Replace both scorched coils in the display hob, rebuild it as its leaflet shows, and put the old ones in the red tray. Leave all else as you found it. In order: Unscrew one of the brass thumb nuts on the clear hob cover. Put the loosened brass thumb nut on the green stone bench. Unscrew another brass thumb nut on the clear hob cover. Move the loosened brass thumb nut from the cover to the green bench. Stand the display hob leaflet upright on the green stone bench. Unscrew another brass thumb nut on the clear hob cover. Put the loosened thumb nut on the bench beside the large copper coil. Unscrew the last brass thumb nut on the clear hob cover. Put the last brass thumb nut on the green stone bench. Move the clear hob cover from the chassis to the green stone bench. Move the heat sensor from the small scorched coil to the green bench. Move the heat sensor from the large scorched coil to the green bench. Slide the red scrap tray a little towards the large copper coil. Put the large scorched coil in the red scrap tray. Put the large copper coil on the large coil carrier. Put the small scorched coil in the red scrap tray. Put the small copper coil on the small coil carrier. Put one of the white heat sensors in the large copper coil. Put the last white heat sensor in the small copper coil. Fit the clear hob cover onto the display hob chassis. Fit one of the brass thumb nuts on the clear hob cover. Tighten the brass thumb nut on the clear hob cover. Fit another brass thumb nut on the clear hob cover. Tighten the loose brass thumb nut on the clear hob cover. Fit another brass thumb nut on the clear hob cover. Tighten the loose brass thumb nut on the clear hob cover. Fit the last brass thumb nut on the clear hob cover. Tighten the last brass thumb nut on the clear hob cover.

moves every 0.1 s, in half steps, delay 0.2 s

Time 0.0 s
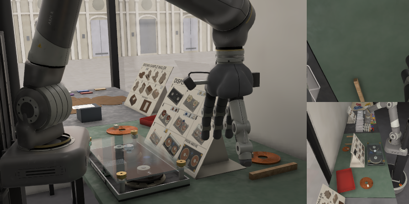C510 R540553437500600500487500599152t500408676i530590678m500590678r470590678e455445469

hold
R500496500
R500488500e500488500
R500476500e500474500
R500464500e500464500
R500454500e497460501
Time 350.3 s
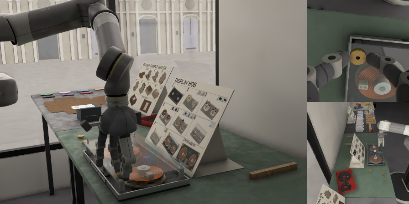C510 R475582475500600500443500582027t500474676i530594676m500524678r470595676e447469559

R500500500500400500500i500516491m500501500r500517491
R500500500500394500500t500499500i500520488m500501500r500517490
R500498500500392500500i500518488m500501500r500515490
R500498500500392500500i500514490r500513491
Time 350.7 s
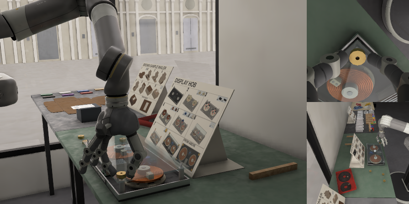C510 R475582475500600500400500509031t500472676i530613666m500526678r470612667e446459552

R499500502500394500500r500510493e492460467
R499500502500394500500i500504497r500506495
R500500500500392500500i500502498
R500498500500392500500r500502498
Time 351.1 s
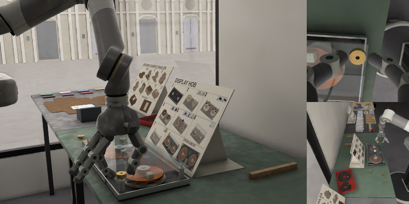C510 R475583475500600500420500440031t500471676i530624658m500526678r470623658e444449544

R500498500500392500500
R500500500500392500500i500504496
R500500500500392500500i500505496
R498498499500394500500
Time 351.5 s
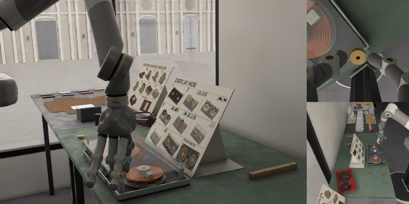C510 R475583475500600500503500400031t500471676i530621660m500526678r470622659e442440533

R498498499500394500500
R500500500500392500500i500501499
R500500500500392500500
R500500500500394500500
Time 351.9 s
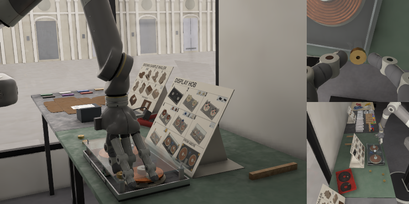C510 R475582475500600500569500428031t500471676i530625657m500526678r470622659e438434521

R500498500500394500500e489486459
R500498500499392502500
R500500500499392502500
R498502499502392501500
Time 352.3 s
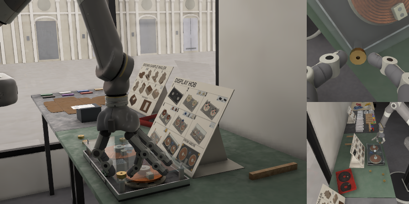C510 R475582475500600499600500503031t500471676i530625657m500526678r470622659e435430512

R498500499502394501500
R500498500500394500500
R501500503500392500500
R500500500500394500500
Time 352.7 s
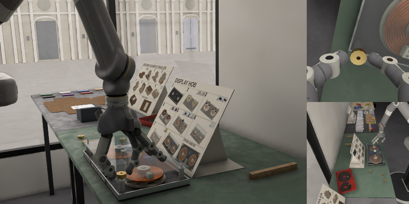C510 R475582475500600500564500577031t500471676i530625657m500526678r470622659e431428501

R499500497500394500500
R500500500500392500500
R499500502500394500500e486502464
R500500500500394500500
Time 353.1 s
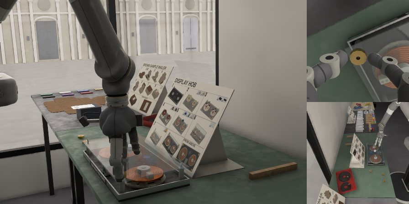C510 R475582475500600500485501599031t500471676i530625657m500526678r470622659e428428492

R500500500502398501500
R500500500502434501500
hold
hold
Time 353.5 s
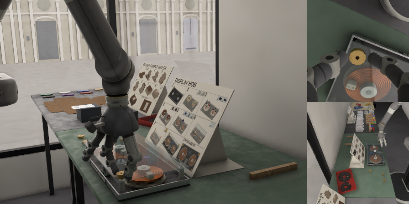C510 R475582475500600500425500566031t500471676i530625657m500526678r470622659e425428484

hold
Rt500504500m500497500r500502498
R500500500500500500500t500506500m500495500
R500500500m500495500
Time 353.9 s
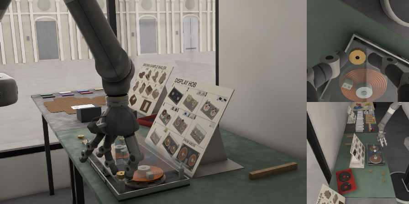C510 R475582475500600500424500565030t500472676i530625657m500526678r470622659e425428484

Rt500501500m500499500
Rt500504498i500498502m500494498r500502498
Rt500508497i500494505m500488496r500498502
R500500500500506500500t500510496i500493506m500484494r500494505
R500500500500542500500i500492506r500492506
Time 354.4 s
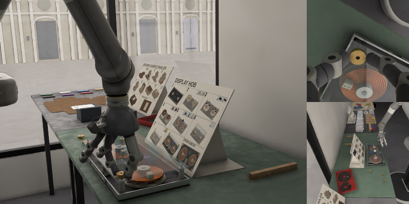C510 R475582475500600500424500565023t500476676i530623659m500522678r470620661e425428484

R500500500500586500500t500511496i500492506m500485494r500492506e515496538
R500500500500606500500i500492506m500485495r500493505
R499500502498610499500t500510497i500492505r500493505
R500500500500610500500i500492505
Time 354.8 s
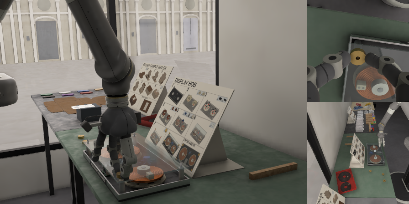C510 R475583475500600500470500595021t500477675i530613667m500521677r470611668e427428490

R500500500500608500500i500492505r500497502
R500500500500608500500i500492505r500500499
R500500500500608500500
R500500500500610500500i500496502r500498501
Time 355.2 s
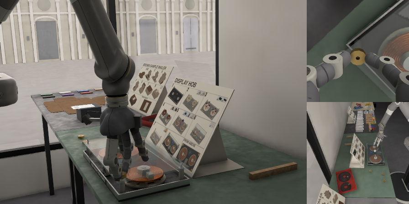C510 R475583475500600500552500586021t500477675i530603673m500521678r470606671e431428499

R500500500500610500500r500493504e517510551
R500500500500608500500
R499500502500608500500i500498500
R500502500500608500500
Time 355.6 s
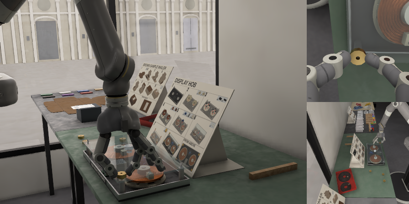C510 R475583475500600500599500517021t500477675i530599675m500521678r470601674e434430509

R498502499500608500500i500497501r500498501
R500500500500608500500
R500500500500608500500
R500500500500608500500
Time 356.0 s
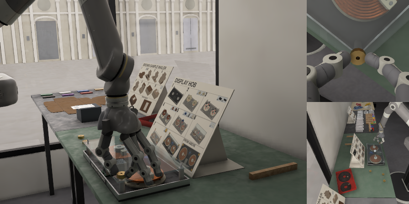C510 R475583475500600500578500438021t500477675i530596676m500521678r470599675e438433520

R497502501500608500500e518530558
R498502499500610500500
R500502500500610500500
R499500502500608500500
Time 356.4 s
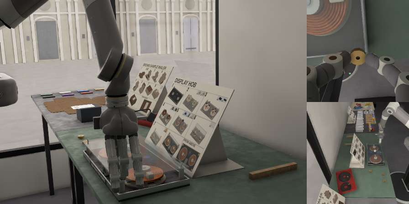C510 R475583475500600500504500400021t500477675i530595676m500521678r470599675e442440532

R497500501500608500500
R498502499500608500500
R500502500499608502500
R500502500499610502500
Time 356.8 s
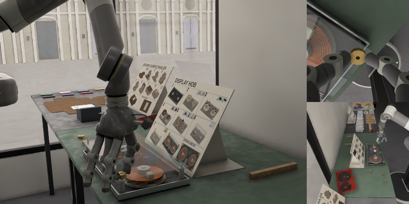C510 R475583475500600500428500431021t500477675i530595676m500521678r470598675e444448542

R499502502500610500500
R499502502500608500500
R500502500500604500500
R498502499500604500500
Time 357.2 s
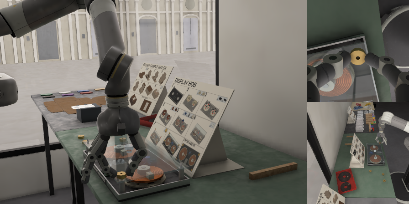C510 R475583475500600500400500508021t500477675i530595676m500521678r470598675e446458552

R498502499500604500500
R500502500499604502500e503556535
R500502500499604502500
R500502500500576500500
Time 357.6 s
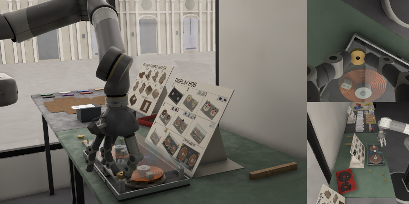C510 R475583475500600500437500578020t500478675i530595676m500521677r470598675e447469559

R498502499500534500500
hold
hold
Rt500506498m500489496r500499500
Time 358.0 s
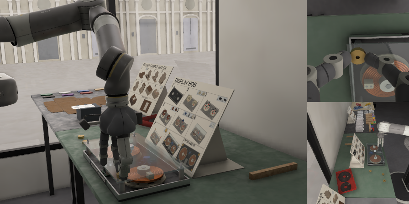C510 R475582475500600500467500594020t500478675i530595676m500521678r470598675e447474562

Rt500502499m500497499
Rt500499500m500501500r500501500
Rt500498500m500502500r500501500
Rt500496500m500503500
Rt500495500i500502499m500504500r500501499
Rt500494500i500515492m500505500r500513492
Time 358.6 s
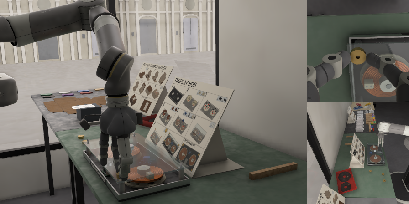C510 R475583475500600500467500594025t500475675i530595676m500524678r470599675e447474562

Ri500520489r500519487
Ri500519488r500519487
Ri500515489r500513490
R500496500i500510492r500508494
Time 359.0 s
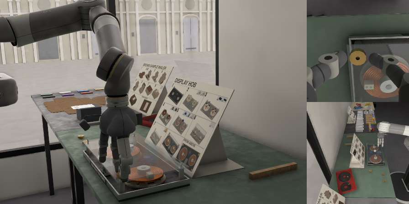C510 R475583475500600500467500594035t500470675i530614666m500528678r470616664e447474562

R500482500i500506495r500505496
R497464505500496500500
R491450522500482500500i500502498
R483448545500462500500
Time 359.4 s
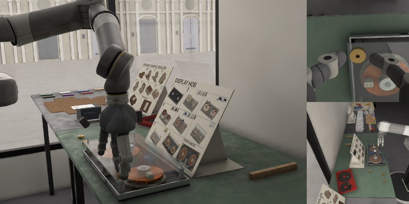C510 R475579476500600500466500594036t500469675i530623658m500529678r470624657e446471562

R470470575500438500500
R461494599500418500500
R456504608500410500500
R455506610501410503500
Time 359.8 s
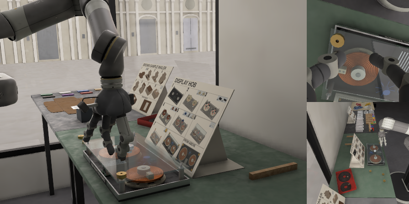C510 R469572491501600500428501569036t500469675i530625657m500529678r470624657e434457572

R455508610501410503500
R455508610502410501500
R455508610500410500500
R455508610500410500500
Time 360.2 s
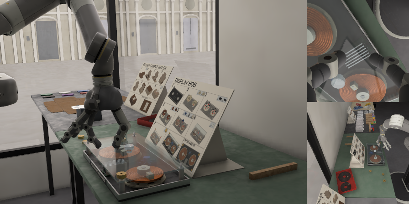C510 R459574516500600500400500506036t500469675i530625657m500529678r470624657e416445582

R455508610501410503500
R456506608501410503500
R456506608502410501500
R454508607502410501500
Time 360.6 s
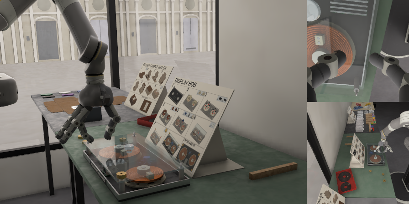C510 R448575543500600500426500433036t500469675i530625657m500529678r470624657e397436586

R456508608500410500500
R457506610500410500500
R455506610502410501500e446486500
R454508609502410501500
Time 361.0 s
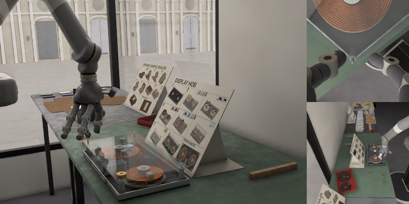C510 R438577568500600499488499401036t500469675i530625657m500529678r470624657e382430586

R455508610502410501500
R455506610502410501500
R458506609502412501500
R458508609502412501500
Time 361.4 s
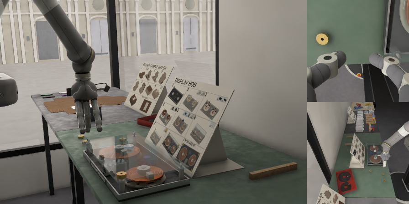C510 R429579589500600500548500412036t500469675i530625657m500529678r470624657e373428587

R457508606502412501500
R458510600502416501500
R466518583502432501500
R475528561502450501500
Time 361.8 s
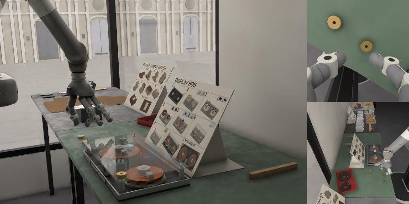C510 R419581612500600500593500463036t500469675i530625657m500529678r470624657e368430589

R486532533502472501500
R497528512503490499500e506520516
R501516503e500512509
Re502502501
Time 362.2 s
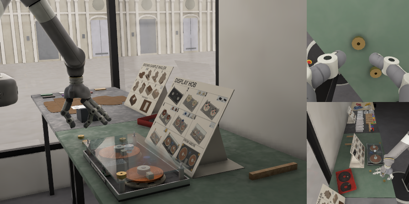C510 R416587622500600500599500488036t500469675i530625657m500529678r470624657e369435594

R501498498500502500500
R501498498
hold
R500504500500496500500
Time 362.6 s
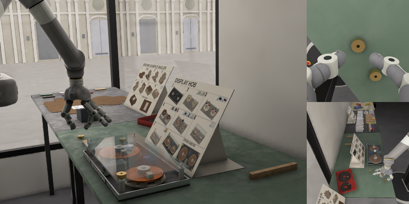C510 R416588622500600500599500487036t500469675i530625657m500529678r470624657e369436594

R502514501500482500500
R503526504500470500500
R503534504500470500500
R501534503499476502500
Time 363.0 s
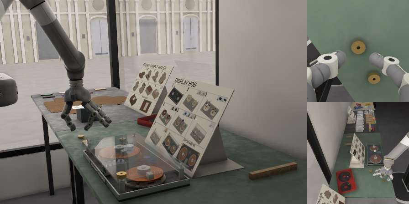C510 R416591622500600500600500500036t500469675i530625657m500529678r470624657e372437595

R501530503
R500524500500496500500
R500512500
hold
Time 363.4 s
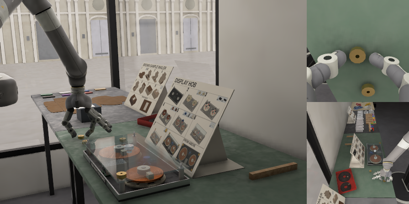C510 R416598622499600499599501511036t500469675i530625657m500529678r470624657e376442598

hold
hold
Rt500508500m500496500
Rt500509500
Rt500504500m500496500
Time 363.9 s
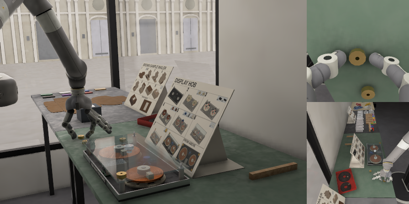C510 R416598622500600499599500511036t500469675i530625657m500528678r470624657e376442598

Rt500504500m500496500
Rt500499500m500501500
Rt500503499i500498502m500496498r500499501
Rt500506498i500493506m500491497r500496504
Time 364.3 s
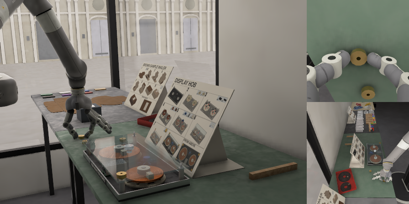C510 R416598622500600500599500511026t500475676i530625657m500525678r470624657e376442598

Rt500508497i500493506m500487496r500492507
R500494500i500492506r500492507
R500484500t500508498i500492506r500492506
R501468494500494500500i500492506r500492506
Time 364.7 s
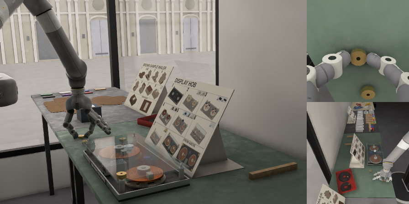C510 R416597622500600499599500511023t500477675i530618663m500523677r470618663e376442597

R503452488500482500500i500492505r500493505
R510448471500458500500i500492505r500493505
R514454453500430500500i500492505r500496502
R519464438500410500500i500492505r500499501
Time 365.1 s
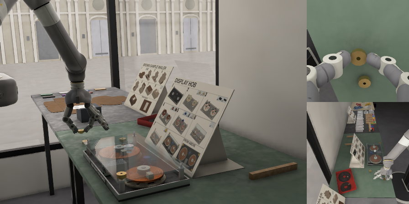C510 R417588619500600500596500528023t500477675i530607670m500523677r470609670e376434591

R522472433500400500500i500493504
R522476433500394500500
R522476433497394501500
R523476431497396501500
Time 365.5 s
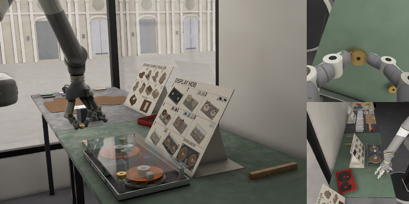C510 R422581605501600501550499586023t500477675i530599675m500523677r470606672e389423577

R523478431500394500500
R523478431500394500500e537474433
R523476431500396500500
R522476433498396499500
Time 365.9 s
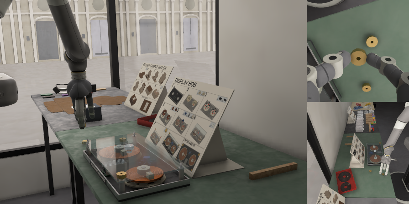C510 R427576590500600501470499596023t500477675i530599675m500523677r470606672e399416561

R522478433498396499500
R521480435497398501500
R522480437500402500500
R519484443500410500500
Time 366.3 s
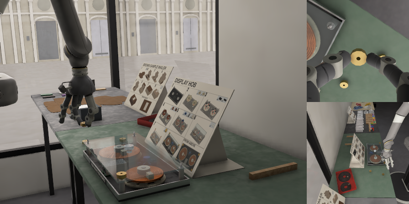C510 R431571575500600500410500545023t500477675i530599675m500523677r470606672e404412545

R517496448498422499500
R512512461498440499500
R508526479500466500500
R504524491500486500500
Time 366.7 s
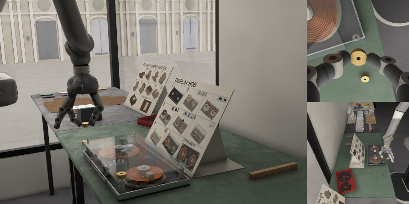C510 R435571564500600501401500486023t500477675i530599675m500523677r470606672e408411534

R501512498
hold
hold
hold
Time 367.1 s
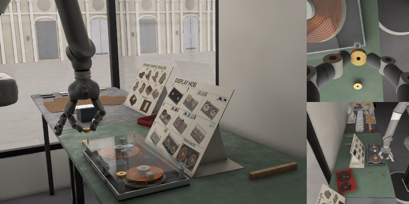C510 R435574563500600501402500479023t500477675i530599675m500523677r470606672e412413535

R502512501
R504524502
R504528500
R502522501498500499500
